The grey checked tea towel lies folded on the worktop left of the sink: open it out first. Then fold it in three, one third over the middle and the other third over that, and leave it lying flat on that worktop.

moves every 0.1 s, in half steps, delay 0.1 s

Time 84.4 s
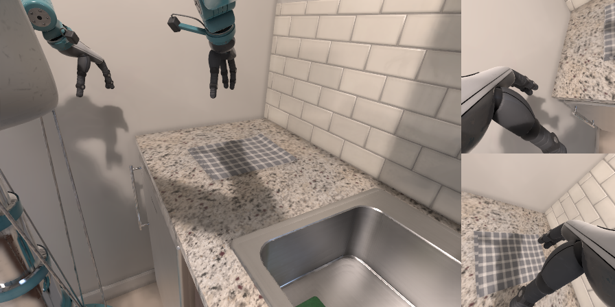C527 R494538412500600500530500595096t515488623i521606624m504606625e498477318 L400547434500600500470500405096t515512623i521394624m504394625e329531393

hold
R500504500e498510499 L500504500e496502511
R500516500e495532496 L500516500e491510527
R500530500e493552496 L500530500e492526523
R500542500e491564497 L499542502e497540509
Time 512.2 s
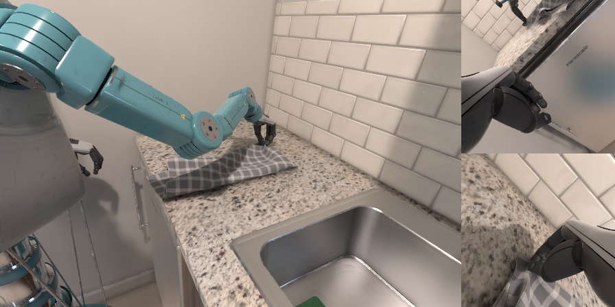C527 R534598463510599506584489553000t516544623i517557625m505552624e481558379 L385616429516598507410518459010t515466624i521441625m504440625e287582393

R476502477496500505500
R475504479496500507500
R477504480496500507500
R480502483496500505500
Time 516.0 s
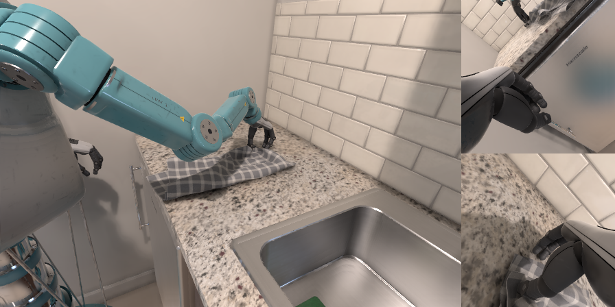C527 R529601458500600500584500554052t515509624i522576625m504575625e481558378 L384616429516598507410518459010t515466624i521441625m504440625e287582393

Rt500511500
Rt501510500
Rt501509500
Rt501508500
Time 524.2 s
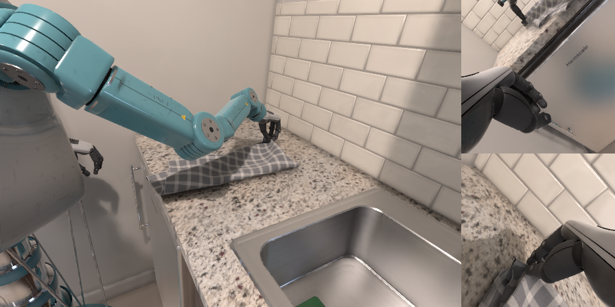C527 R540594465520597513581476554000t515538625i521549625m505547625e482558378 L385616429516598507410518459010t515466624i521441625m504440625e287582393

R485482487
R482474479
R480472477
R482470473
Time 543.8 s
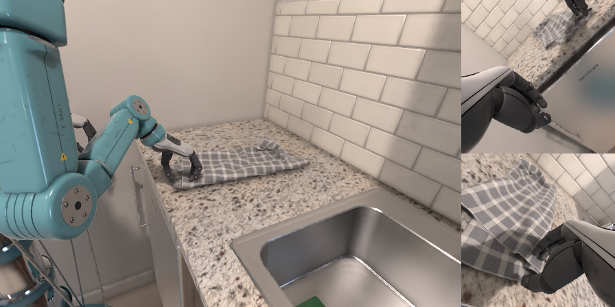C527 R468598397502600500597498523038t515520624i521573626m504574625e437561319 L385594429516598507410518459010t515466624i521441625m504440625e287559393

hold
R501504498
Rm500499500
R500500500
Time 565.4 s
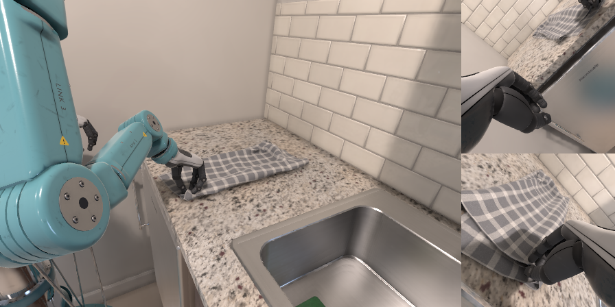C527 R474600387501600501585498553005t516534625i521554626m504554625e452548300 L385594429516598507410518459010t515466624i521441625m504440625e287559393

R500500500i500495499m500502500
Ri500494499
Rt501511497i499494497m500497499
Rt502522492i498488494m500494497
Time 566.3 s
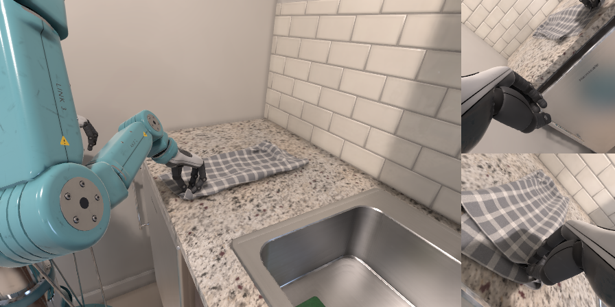C527 R474600387501600501585498553000t514537624i520551625m505554624e452548300 L385594429516598507410518459010t515466624i521441625m504440625e287559393

R500500500i499480491m500492497
R502492494
R506484489
R506482483t504530486i498479490m500492496
R507484479497500501500
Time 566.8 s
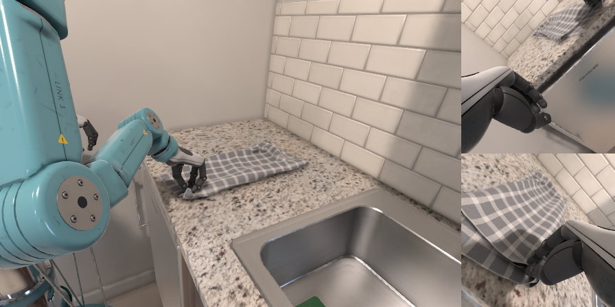C527 R475598386501600501585498553000t515537624i521550625m505552624e452547299 L385594429516598507410518459010t515466624i521441625m504440625e287559393

R507488473
R508492471
R508498471499500502500
R508502471t504531486
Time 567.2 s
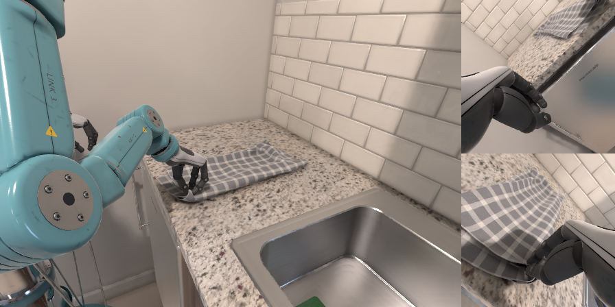C527 R477596380500600500585500553000t515536624i521550625m505552624e453543294 L385594429516598507410518459010t515466624i521441625m504440625e287559393

R509504473500498500500
R508504475
R503504484
hold
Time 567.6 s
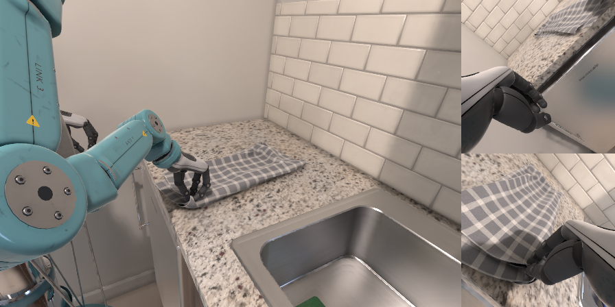C527 R478597375500600500584500553000t515536624i521550625m505552624e453538289 L385594429516598507410518459010t515466624i521441625m504440625e287559393

hold
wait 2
R505502504
R508504507
R512506508
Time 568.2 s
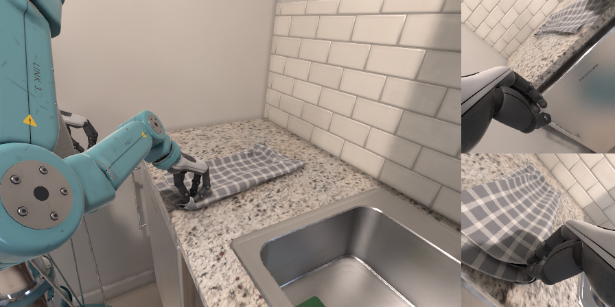C527 R478597375500600500585500553000t515536624i521550625m505552624e453537289 L385594429516598507410518459010t515466624i521441625m504440625e287559393

R512506508500502500500
R511506510
R509506510
hold
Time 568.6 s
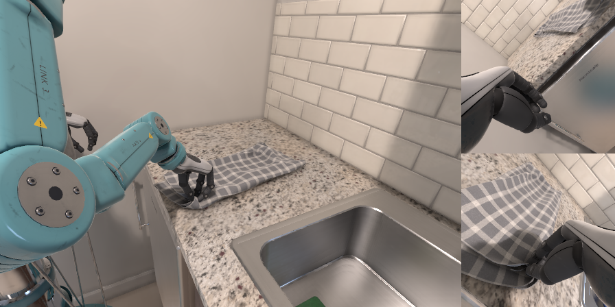C527 R481598377500600500585500553000t515536624i521550625m505552624e454539291 L385594429516598507410518459010t515466624i521441625m504440625e287559393

hold
hold
Rt503527488i498483491m500495497
Rt502511496i500498498m500505500
Rt500493499i500514501m499515501
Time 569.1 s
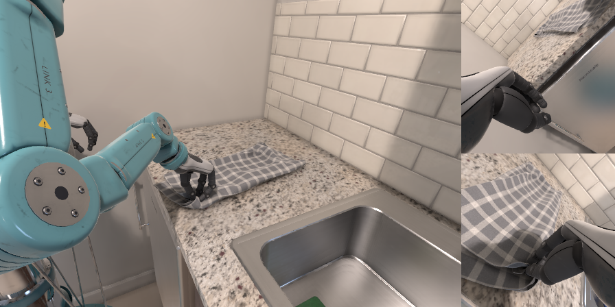C527 R481598377500600500585500553000t515536624i521550625m505552624e454539292 L385594429516598507410518459010t515466624i521441625m504440625e287559393

Rt500485501i499518501m500514501
Rt500482501i499521499m500515501
Rt500489501i500512499m500508501
Rt500497500i500505500
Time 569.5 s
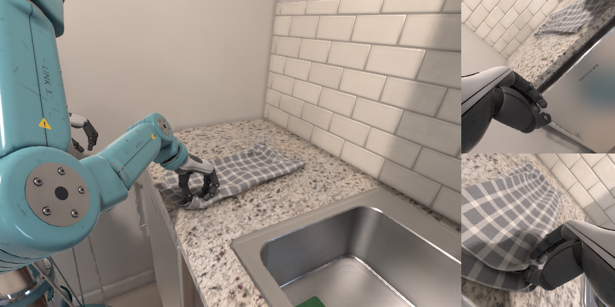C527 R481599377500600500585500553027t515525625i521567626m504567625e454539292 L385594429516598507410518459010t515466624i521441625m504440625e287559393

hold
Ri500499500
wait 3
R496498499
R491494495499502502500e504494495
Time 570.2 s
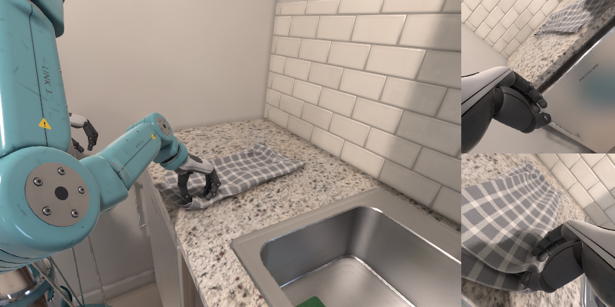C527 R481599377500600500585500553034t515522625i521571625m504571625e454540292 L385594429516598507410518459010t515466624i521441625m504440625e287559393

R485490493499502504500
R483484494498500506500
R482476498497500508500
R482472502495500509500
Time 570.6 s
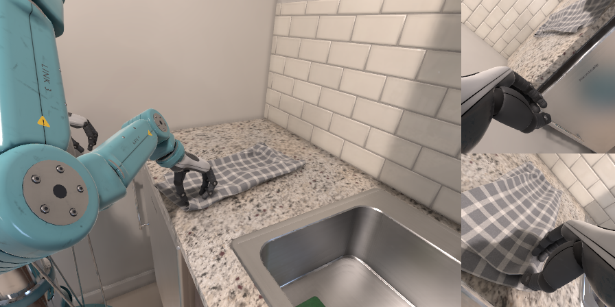C527 R479596376498600499585502552034t515522625i521571625m504572626e455538291 L385594429516598507410518459010t515466624i521441625m504440625e287559393

R484466516492502510500
R485460531492502512500
R482460542494502513500
R474464552495502509500
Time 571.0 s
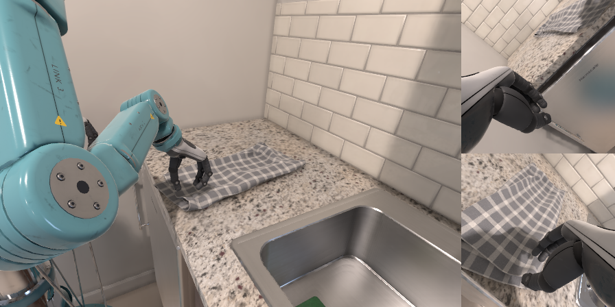C527 R475589379491599495585511551034t515522625i521571625m504572626e459541295 L385594429516598507410518459010t515466624i521441625m504440625e287559393

R468468559496502505500
R466472564499502502500
R468478557500502500500
R475484544e506524565
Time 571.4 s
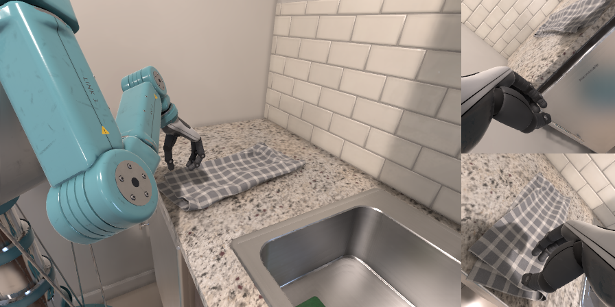C527 R468582391486599493586515549034t515522625i521571625m504572626e463550312 L385594429516598507410518459010t515466624i521441625m504440625e287559393

R485490527
R494494511
hold
R500500500
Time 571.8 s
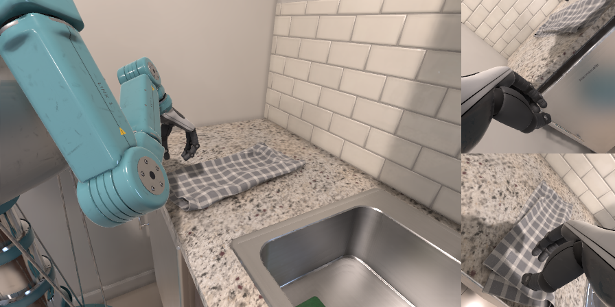C527 R465580397487599492586515549034t515522625i521571625m504572626e464553321 L385594429516598507410518459010t515466624i521441625m504440625e287559393

hold
R504504495
R510508484
R515512469499500502500
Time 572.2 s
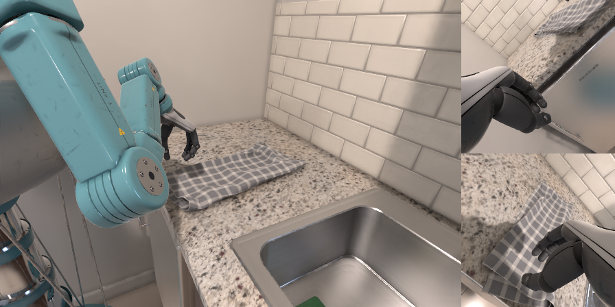C527 R465580397486599493586515549034t515522625i521571625m504572626e464553320 L385594429516598507410518459010t515466624i521441625m504440625e287559393

R521516456
R527520450499502502500
R527520450
R525522449
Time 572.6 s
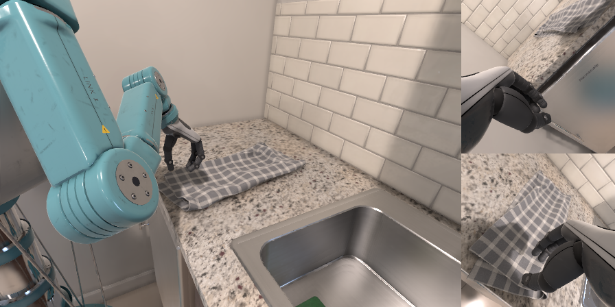C527 R470584387485599492586517548034t515522625i521571625m504572626e463548309 L385594429516598507410518459010t515466624i521441625m504440625e287559393

R521526450498500499500
R515530454
R506530462
R499526472500500500500
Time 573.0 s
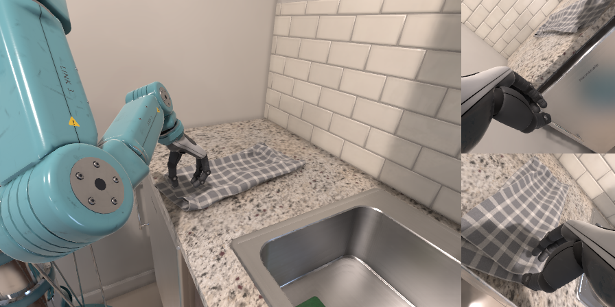C527 R474590378485598492586517548034t515522625i521571625m504572626e460541297 L385594429516598507410518459010t515466624i521441625m504440625e287559393

R492522480
R490520486
R490518486
R490518486
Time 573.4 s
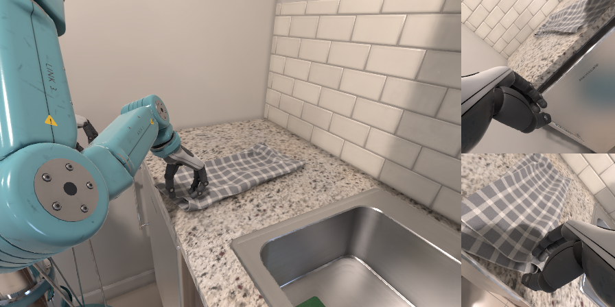C527 R472594373485598492586517548034t515522625i521571625m504572626e456539292 L385594429516598507410518459010t515466624i521441625m504440625e287559393

R492516487501500498500
R492516487
R492514487501500498500
R493512489
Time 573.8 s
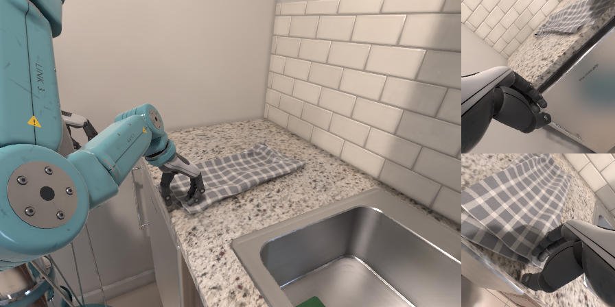C527 R471597371485599492586517548034t515522625i521571625m504572626e453538290 L385594429516598507410518459010t515466624i521441625m504440625e287559393

hold
hold
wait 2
R500502500
R500504500
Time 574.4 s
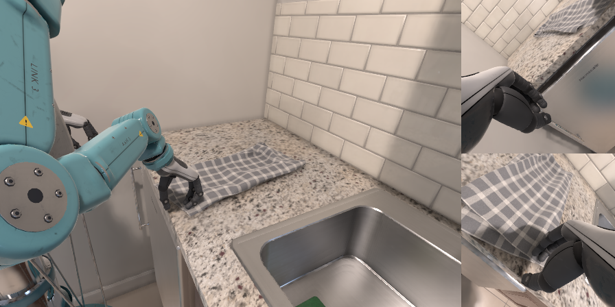C527 R470599370486599492586516548034t515522625i521571625m504572626e451538288 L385594429516598507410518459010t515466624i521441625m504440625e287559393

R500504500
R500504500
hold
hold
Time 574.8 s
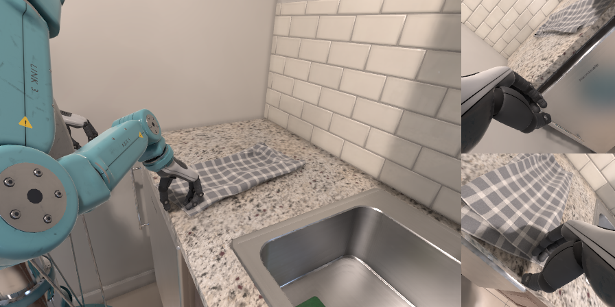C527 R470599370486599492586516548034t515522625i521571625m504571625e451538288 L385594429516598507410518459010t515466624i521441625m504440625e287559393

hold
hold
R498504499
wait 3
Ri501501501
hold
hold
R502490501
R503480503499498504500i500501500
R507474511
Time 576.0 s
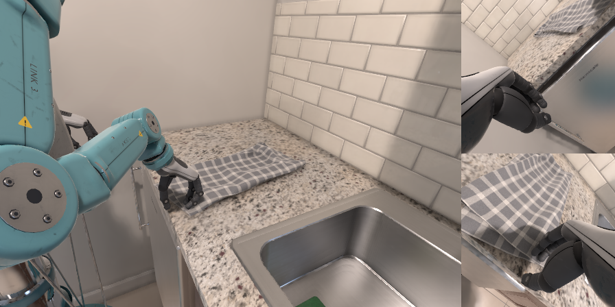C527 R470598370486599492586516548035t515522625i522572626m504571626e451538288 L385594429516598507410518459010t515466624i521441625m504440625e287559393

R511470523500498500500
R516464541503498499500
R523458556503496497500
R528460566502494494500
